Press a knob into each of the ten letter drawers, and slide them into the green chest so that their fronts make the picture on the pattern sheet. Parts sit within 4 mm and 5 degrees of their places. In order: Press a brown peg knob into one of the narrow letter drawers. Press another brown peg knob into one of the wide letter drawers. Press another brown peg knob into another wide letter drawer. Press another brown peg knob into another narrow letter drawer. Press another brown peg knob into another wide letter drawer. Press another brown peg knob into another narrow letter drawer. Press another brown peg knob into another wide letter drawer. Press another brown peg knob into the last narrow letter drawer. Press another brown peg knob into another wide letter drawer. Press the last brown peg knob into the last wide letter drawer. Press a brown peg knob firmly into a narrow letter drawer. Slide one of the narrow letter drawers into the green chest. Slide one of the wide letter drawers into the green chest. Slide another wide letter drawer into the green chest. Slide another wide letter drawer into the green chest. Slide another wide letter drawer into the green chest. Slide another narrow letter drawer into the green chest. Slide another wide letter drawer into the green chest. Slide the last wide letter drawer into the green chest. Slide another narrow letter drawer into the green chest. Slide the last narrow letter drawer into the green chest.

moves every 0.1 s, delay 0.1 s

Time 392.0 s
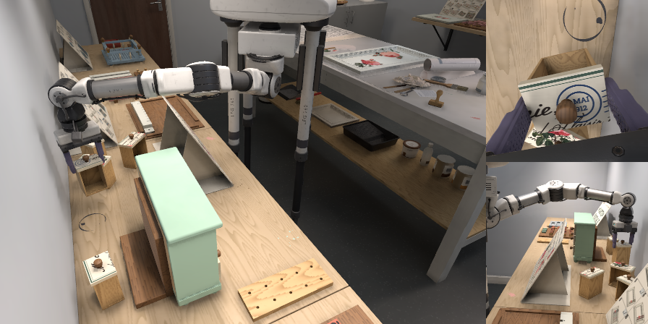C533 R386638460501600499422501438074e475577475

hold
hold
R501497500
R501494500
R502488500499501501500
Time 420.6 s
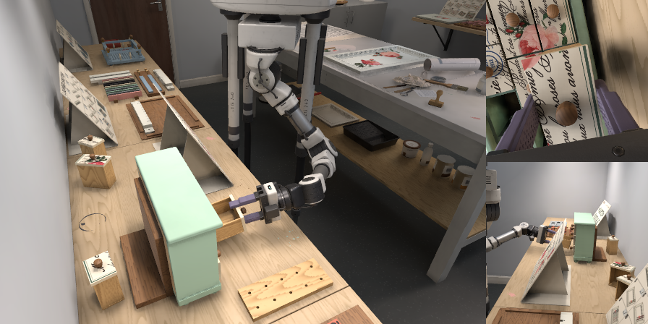C533 R494655424404518481517598506056e580664519

hold
R500500500
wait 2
R496500498
R493500496499500501500
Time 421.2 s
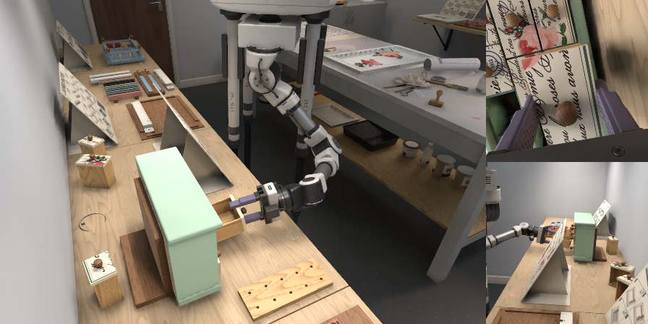C533 R494655424404518481517598506056e583661519

R492500495
R493501496
R494500497
R495500498
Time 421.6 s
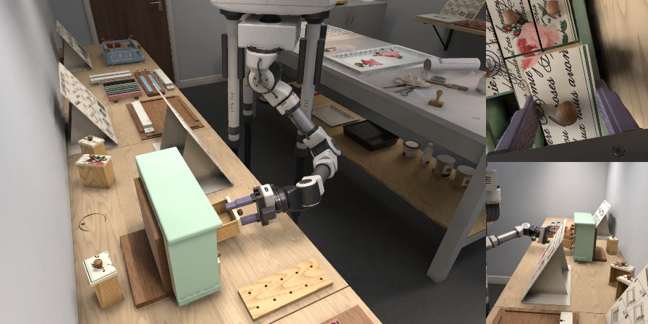C533 R491656422403517481517598505056e582662517

R497498498
R499497498
R500498498
R500499498500500501500
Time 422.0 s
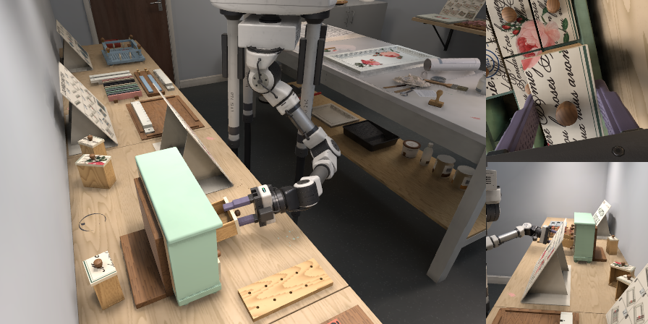C533 R490655422403517481517598505056e581661515

R499500499499499503500
R498501500498497504500
R496503500498496506500
R496503500497496506500
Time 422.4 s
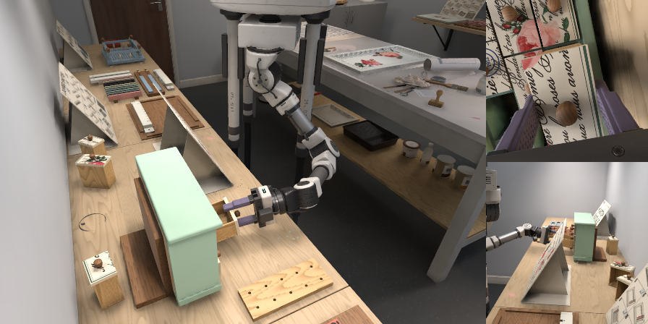C533 R490655421403516481515599505056e580663516

R495504500497496507500
R494504500497496507500
R494504500497496507500
R495504500497496506500
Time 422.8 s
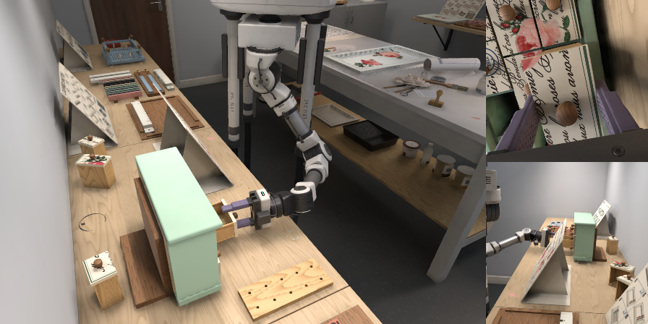C533 R488657422403506475505600502056e575669521

R496503501498497504500
R496502501499498503500
hold
R499501500
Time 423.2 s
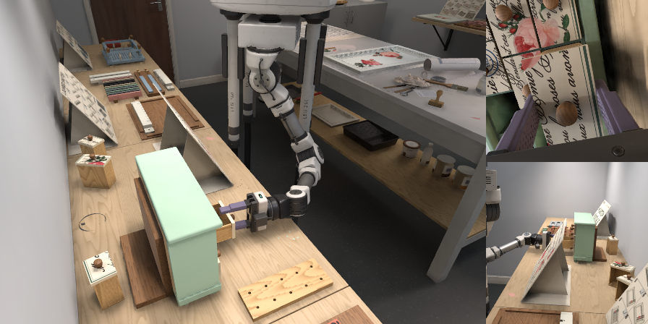C533 R486659422404499471499600499056e570674525

hold
hold
R498499499
R496499498
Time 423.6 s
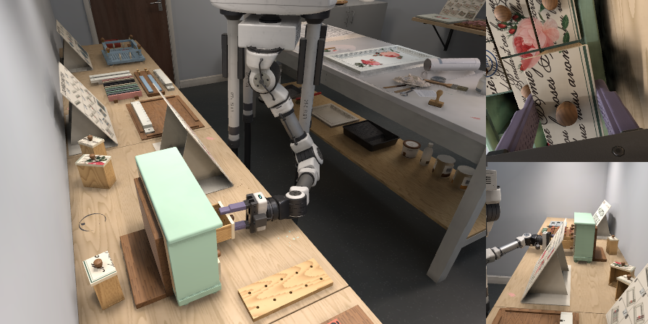C533 R486659422404498470498600499056e569674525

R494500497
R492500496
R489500495
R487499494
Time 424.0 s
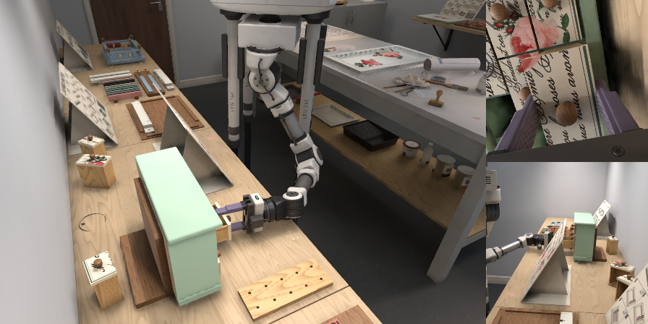C533 R483659420404498471498600499056e569674523

R487499493
R488499493
R489499494
R490499495
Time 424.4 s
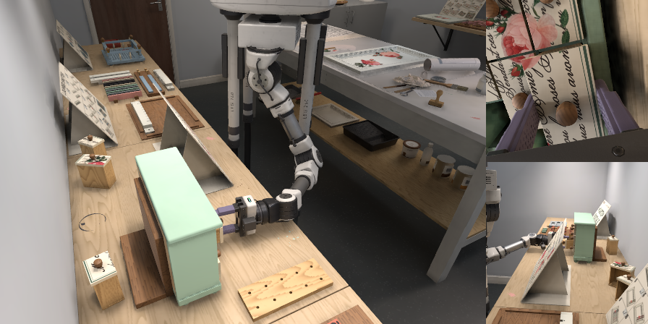C533 R478659418404499471499600499056e567673519

R491499496500499501500
R492499497
R494499498
R496499498500500500514
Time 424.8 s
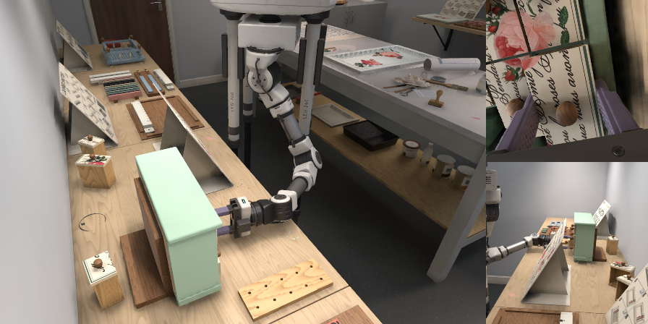C533 R474659416405499470499600499056e566673516

R498499499500500500508
hold
hold
hold
